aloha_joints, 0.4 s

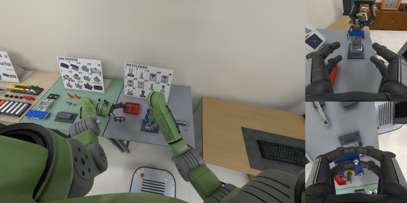R joints -34 -6 49 68 122 145 -9, 430 42 150, 0 0 -100, -97 26 0, 0, tips 18 -7 130, 18 5 130, -18 12 130, -18 -12 130. L joints 39 18 40 12 134 -165 41, 461 259 160, 0 -97 -26, -100 0 0, 72, tips 18 44 147, 18 -44 147, -18 -43 147, -18 44 146. Torso joints 822. Base. Camera 106 13 839, 58 8 -81, 14 -99 0
[0.673, 0.310, 0.691, 0.208, 2.336, -2.872, 0.712, 0.57, 0.018, 0.044, 0.147, 0.018, -0.044, 0.147, -0.018, -0.043, 0.147, -0.018, 0.044, 0.146, -0.601, -0.104, 0.862, 1.189, 2.128, 2.534, -0.152, 0.00, 0.018, -0.007, 0.130, 0.018, 0.005, 0.130, -0.018, 0.012, 0.130, -0.018, -0.012, 0.130, 0.822, 0.000, 0.000, 0.000]

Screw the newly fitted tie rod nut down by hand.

[0.673, 0.313, 0.687, 0.208, 2.336, -2.872, 0.712, 0.57, 0.018, 0.044, 0.147, 0.018, -0.044, 0.147, -0.018, -0.044, 0.147, -0.018, 0.044, 0.147, -0.618, -0.073, 0.779, 1.262, 2.085, 2.588, 0.248, 0.00, 0.018, -0.004, 0.128, 0.018, 0.001, 0.128, -0.018, 0.006, 0.128, -0.018, -0.006, 0.127, 0.822, 0.000, 0.000, 0.000]
